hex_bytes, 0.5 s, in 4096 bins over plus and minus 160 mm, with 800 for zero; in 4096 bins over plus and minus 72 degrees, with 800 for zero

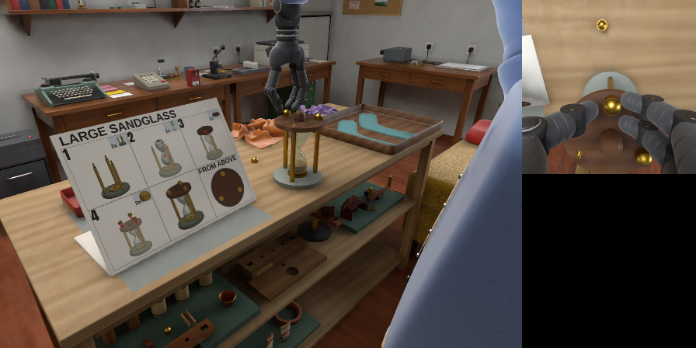R 72 266 1012, 0 100 0, 82 0 58, 24, tips 0 -24 176, 15 23 178, -15 23 178. Base. Camera 493, 0 44 90, 100 1 0

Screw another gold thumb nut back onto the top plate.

7DB8127FF7FE7FC26BD6F800800800800800800800800800800800800
